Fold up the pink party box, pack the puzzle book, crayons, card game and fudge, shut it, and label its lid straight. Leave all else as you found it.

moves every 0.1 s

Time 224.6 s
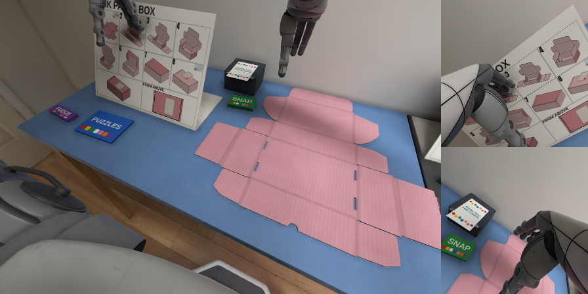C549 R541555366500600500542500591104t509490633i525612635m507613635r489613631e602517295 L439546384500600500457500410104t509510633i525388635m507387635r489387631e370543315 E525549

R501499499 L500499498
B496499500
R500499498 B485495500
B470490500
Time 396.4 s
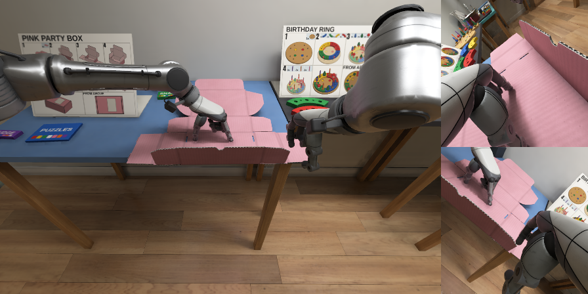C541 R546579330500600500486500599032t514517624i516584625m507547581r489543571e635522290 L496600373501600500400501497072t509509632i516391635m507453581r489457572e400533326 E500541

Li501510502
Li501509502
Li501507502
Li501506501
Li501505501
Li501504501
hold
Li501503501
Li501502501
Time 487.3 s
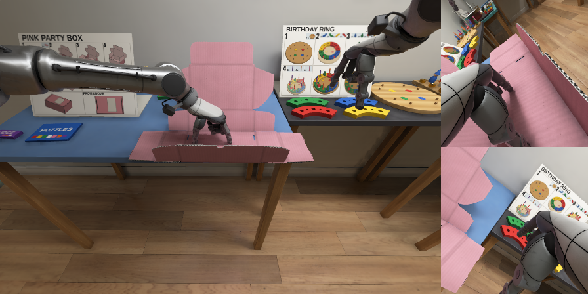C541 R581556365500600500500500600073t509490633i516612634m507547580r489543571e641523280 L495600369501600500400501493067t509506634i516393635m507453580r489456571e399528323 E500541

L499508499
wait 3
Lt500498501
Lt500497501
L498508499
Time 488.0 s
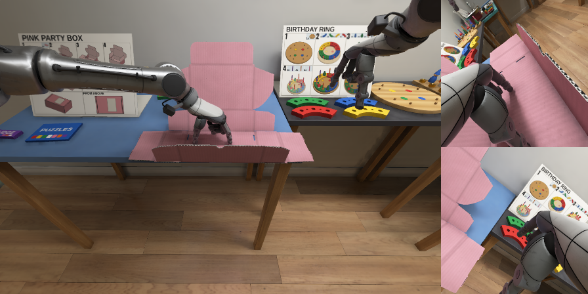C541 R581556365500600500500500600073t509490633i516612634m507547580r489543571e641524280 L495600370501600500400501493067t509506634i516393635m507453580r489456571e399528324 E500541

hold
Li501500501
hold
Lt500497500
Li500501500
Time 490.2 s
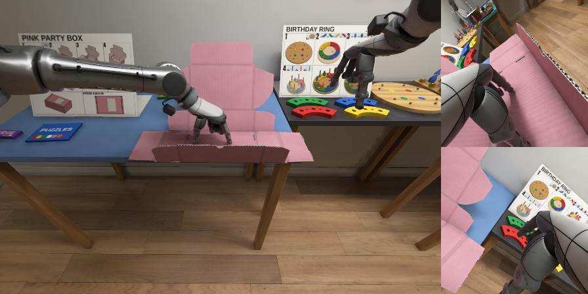C541 R581556365500600500500500600073t509490633i516612634m507547580r489543571e641523280 L495600370500600500400500493065t510504634i516394636m507453572r489455564e399528324 E500541

Lt500495501i500505501
Lt500496501i500504501
Lt500497501i500503501
Lt500498500i500502500r500500501
Lm500500501
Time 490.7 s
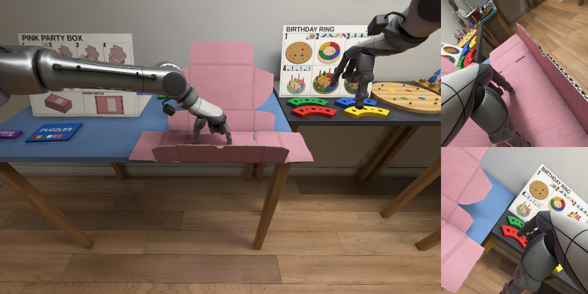C541 R581556365500600500500500600073t509490633i516612634m507547580r489543571e641523280 L495600370500600500400501493065t510504634i516394635m507453574r489456566e399528324 E500541

hold
Lr500500501
R498500499500502502500 Lt500499501i500501501m500500501
R497501499499504504500 Lr500500501
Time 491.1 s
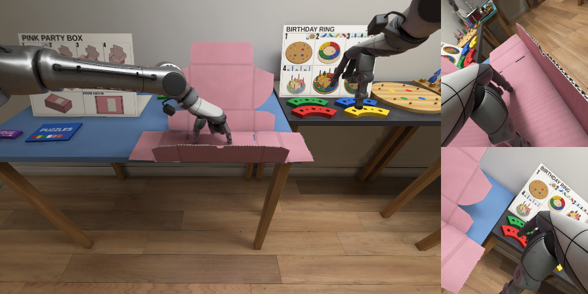C541 R580556364498600500502500600073t509490633i516612634m507547580r489543571e641524280 L495600370500600500400500493065t510504634i516394636m507453576r489456567e399528324 E500541

R496501499499505505500 Lt500499500m500500502r500500502
R494502499499507507500 Lt500497500i500503500
R493502499499510509500 Lt500493501i500507501m500500499r500500499
R492502499498512511500 Lt500488502i501512502m500500497r500500497
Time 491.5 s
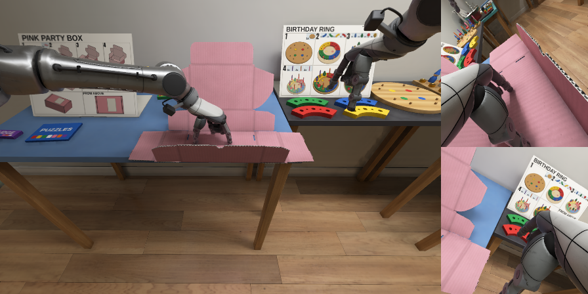C541 R578557364486599499514503599073t509490633i516612634m507547580r489543571e642524280 L495600370500600500400500493065t510504634i516394636m507453576r489456568e399528324 E500541

R491503498498514513500e500499499 Lt500491501i500509502m500500497
R491503498497516514500e500498498 Lt500494501i500506502m500500497r500500497
R491502498496518516500e500500499 Lt500495501i500505501m500500497r500499497
R490503499496520517500e501502500 Lt500495501
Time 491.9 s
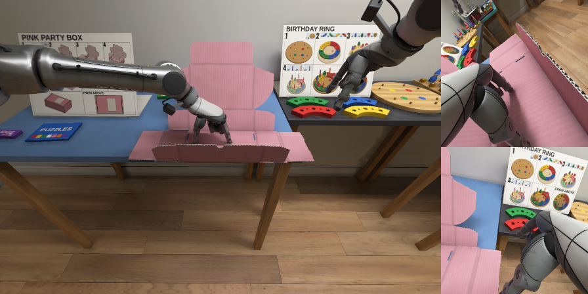C541 R573558364464593501537514592073t509490633i516612634m507547580r489543571e642524279 L495599370500600500400500493065t510504634i516394636m507453572r489455564e399528324 E500541

R490504499495521519500e501502500 Lt500493501i501507501
R490504499494523520500e501502499 Lt500493501m500499499
R492504499494526521500e501502499 Lt500494501i500506501
R492504499493527522500e501502498 Lt500496501i500504501
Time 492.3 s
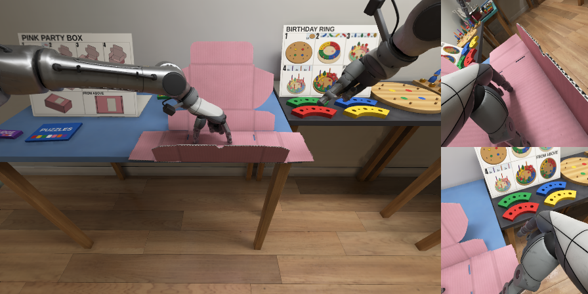C541 R568560364439578512560536571073t509490633i516612634m507547580r489543571e643525278 L495600370500600500400500493065t510504634i516394636m507452571r489455563e399528324 E500541

R493504499492528522500e501501499 Lt500497500i500503501m500501501r500500501
R494504499490530523500e501502499 Lt500498500m500501503r500501502
R496505499489532523500e501501499 Lt500497500
R497506499488533524500e501502498 Lt500498500i500502500m500500503r500501502
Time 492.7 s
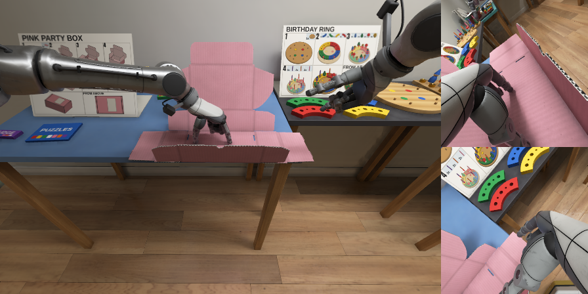C541 R565561365426557534567567533073t509490633i516612634m507547580r489543571e643525276 L495600370500600500400500493065t510504634i516394636m507453574r489456565e399528324 E500541

R498507498487534524500e501502498 Lr500500502
R500508497486535523500e501502498 Lt500499500i500501500m500500502r500500502
R501510496485536523500e502502498 Lm500500502r500500502
R502511495485536523500e502502498 Lm500500502r500500502
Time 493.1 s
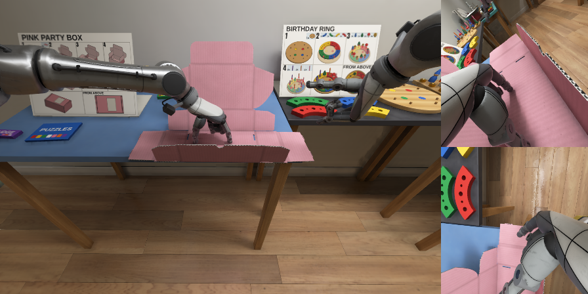C541 R566564365434541563542589485073t509490633i516612634m507547580r489543571e644525274 L495600370501600500400501493065t510504633i516393635m507453576r489456568e399528324 E500541

R503512493483537522500 Li500501500m500500502
R503513491482537522500 Lr500500501
R502514489482537522500 Lm500500501r500500501
R502514488481537521500 Lt500500501m500500501
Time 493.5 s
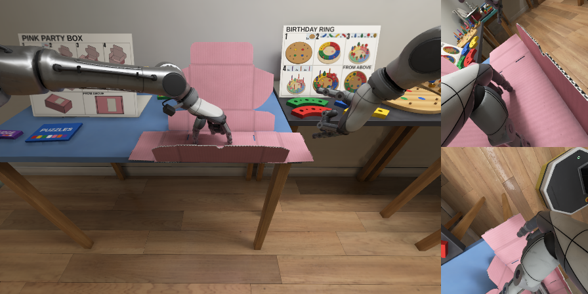C541 R569571361463543582492587451073t509490633i516612634m507547580r489543571e645527273 L495600370501600500400501493065t510504633i516393635m507453578r489456569e399528324 E500541

R502514486480536520500
R500514485479535519500
R499514483479535518500 Lr500501501
R498513483480534517500
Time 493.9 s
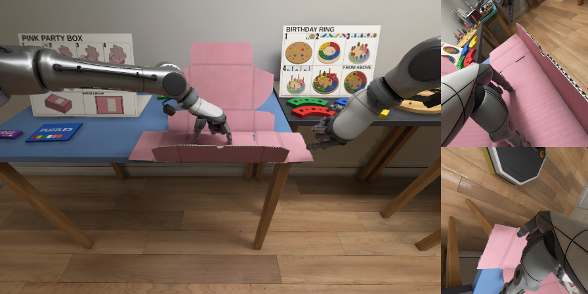C541 R570578354492562578441560446073t509490633i516612634m507547580r489543571e646527271 L495600370500600500400500493065t510504634i516393635m507453579r489456570e399528324 E500541

R497511482480533516500
R496510482479532515500e500498497
R495509482479530514500
R493507484481529513500
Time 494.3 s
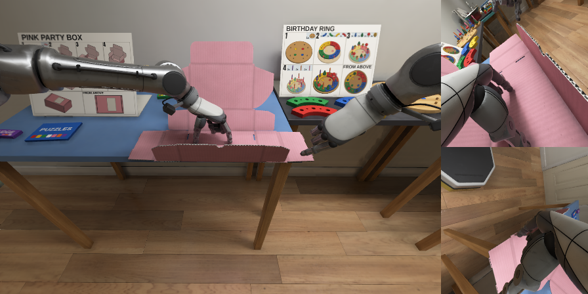C541 R570582346509583555410530469073t509490633i516612634m507547580r489543571e646526270 L495599370500600500400500493065t510504634i516393635m507453579r489457570e399528324 E500541

R493506485482527512500
R493506485482525512500
R493504486483523511500
R493503488485521509500
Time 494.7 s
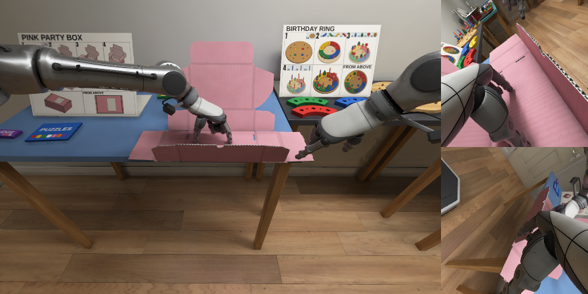C541 R567585339509596528400509501073t509490633i516612634m507547580r489543571e647527268 L495599370500600500400500493065t510504634i516393635m507453579r489457570e399528324 E500541

R492502490486519508500
R493501491487517507500
R494501492489514506500
R494500493491512505500
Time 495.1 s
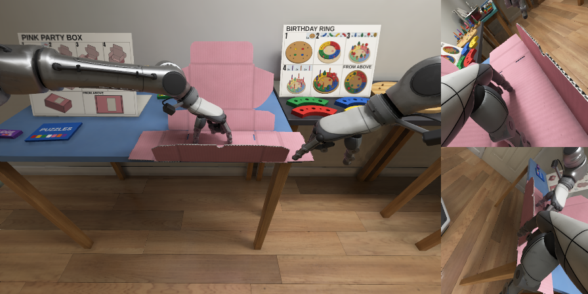C541 R564586334504600508403501524073t509490633i516612634m507547580r489543571e647527267 L495599370500600500400500493065t510504634i516393635m507453579r489457570e399528324 E500541

R495500495492510504500
R496499496494507503500
R497500497496505502500
hold
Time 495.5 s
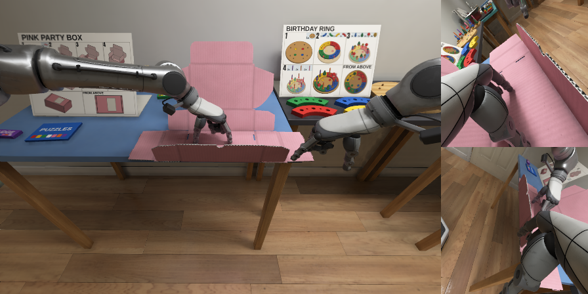C541 R563587332500600500406500534073t509490633i516612634m507547580r489543571e647527267 L495599370500600500400500493065t510504634i516393635m507453579r489457570e399528324 E500541

hold
hold
Lr500500499
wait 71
R496506502505500498500
